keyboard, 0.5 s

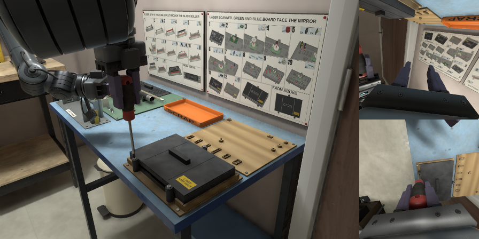R -124 201 555, 0 100 0, 75 0 67, 31. L -141 223 733, 99 0 -11, 11 0 99, 44. Base. Camera 385, -1 41 91, 100 3 0

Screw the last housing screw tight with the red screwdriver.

R> d3 w1 e17 x31
